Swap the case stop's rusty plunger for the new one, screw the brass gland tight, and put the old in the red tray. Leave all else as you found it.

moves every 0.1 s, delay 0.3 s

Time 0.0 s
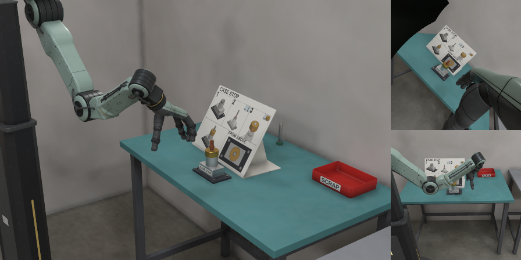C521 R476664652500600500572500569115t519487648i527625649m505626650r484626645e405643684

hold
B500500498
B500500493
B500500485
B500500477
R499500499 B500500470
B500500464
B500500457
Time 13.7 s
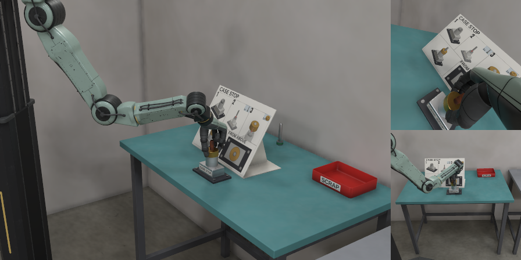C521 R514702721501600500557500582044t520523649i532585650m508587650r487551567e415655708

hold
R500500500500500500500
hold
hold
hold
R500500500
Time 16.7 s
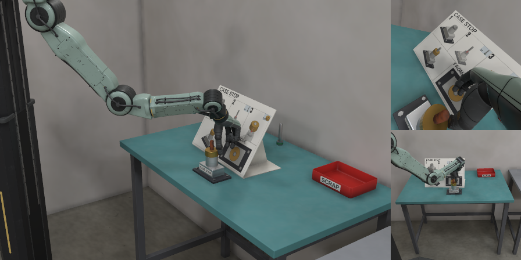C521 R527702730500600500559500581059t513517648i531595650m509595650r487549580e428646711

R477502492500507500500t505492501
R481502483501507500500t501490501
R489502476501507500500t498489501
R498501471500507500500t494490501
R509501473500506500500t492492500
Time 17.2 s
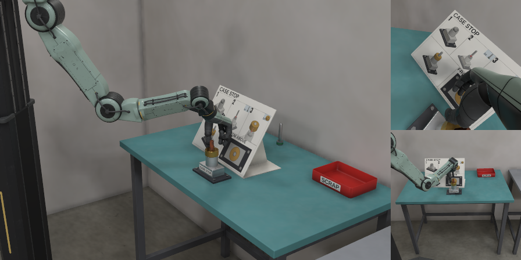C521 R518701735500600499569500573050t525526648i531595650m509595650r487549580e416655714

R519500478500506500500t491497500
R525499487499506500500t490503499
R527499497499506500500t491509500
R524499508500507499500t494512500
R519499516500507499500t499513500
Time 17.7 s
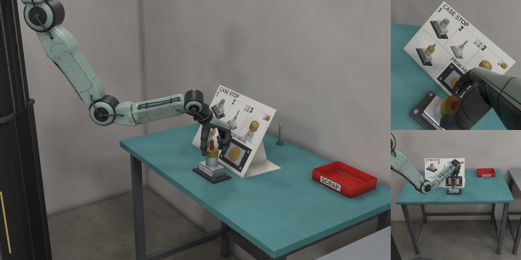C521 R518702722500600500578500563070t525507649i531595650m509595650r487549580e414655710

R509499521500507499500t504512500
R500500523500507499500t507509500
R490500521500507500500t509504500
R481501516500507500500t509499501
R476501506500507500500t508494501
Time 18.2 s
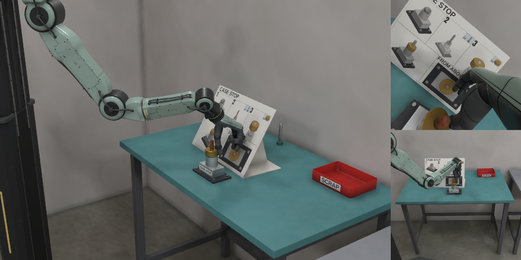C521 R529701724500600500584500554060t511516648i531595650m509595650r487549580e421651712

R474502496500507500500t505491501
R478502485500507500500t501488501
R485502477500507500500t497487501
R495501472500507500500t494489501
R504501470500506501500t491493500
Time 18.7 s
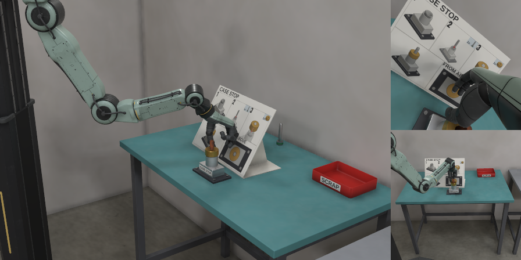C521 R522701732500600500590500543048t524528648i531595650m509595650r487549580e411657716

R514500474500506500500t490500500
R522500482500506500500t490507500
R525500494499506500500t492511500
R525499504499506499500t497513500
R520499513500507499500t502513500
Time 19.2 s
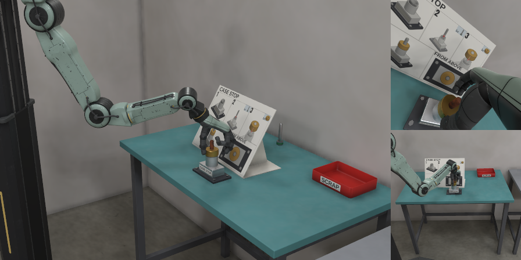C521 R519701719500600500596500529071t523505649i531595650m509595650r487549580e408659713

R512499519500507500500t506510500
R503499522500507500500t508507500
R493500522500507499500t509501500
R484501517500507499500t509496501
R477502510500507500500t507493501
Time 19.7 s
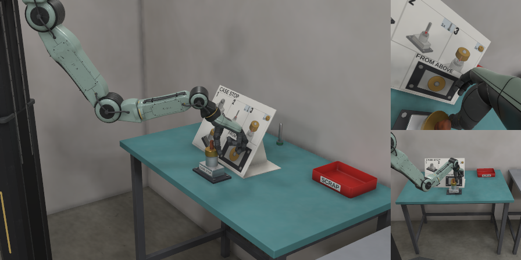C521 R531701721499600500598500518055t511522648i531595650m509595650r487549580e417654715

R474502500500507500500t504489502
R475502489500507500500t499488501
R480502480500507501500t495488501
R488501473499507501500t492490500
R499501470499507500500t491495500
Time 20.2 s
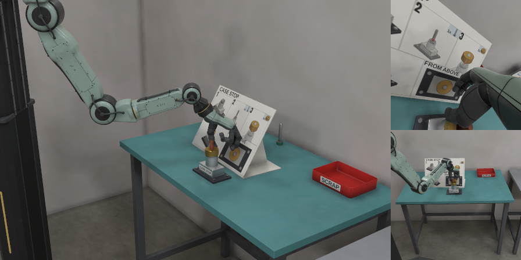C521 R523700728501600500600499505050t526526648i531595650m509595650r487549580e408659719

R509500472500506500500t490503500
R517500479500506500500t491509500
R523499488500506500500t494513500
R524499499499506500500t499514500
R522499509499507500500t504513500
